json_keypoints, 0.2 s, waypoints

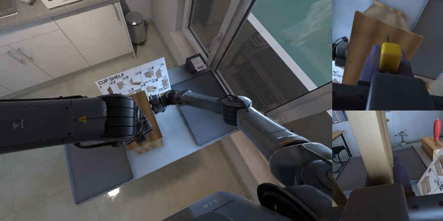R 506 10 220, 3 100 1, 100 -3 0, 20. L 330 32 416, -1 1 -100, -15 99 1, 26. Base. Camera 209 -21 963, 30 -13 -94, -40 -92 0
{"right": {"points": [502.0, -109.5, 218.5, 486.0, 11.2, 219.9, 526.1, 9.8, 219.9]}, "left": {"points": [331.1, 30.7, 536.1, 326.6, 54.2, 416.3, 333.4, 9.0, 415.9]}, "base": [0.0, 0.0, 0.000]}

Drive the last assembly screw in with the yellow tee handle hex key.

{"right": {"points": [502.0, -109.5, 218.5, 496.0, 10.8, 219.9, 516.1, 10.1, 219.9]}, "left": {"points": [331.2, 30.8, 536.1, 328.1, 41.4, 416.2, 331.9, 21.8, 416.0]}, "base": [-0.1, 0.0, 0.000]}
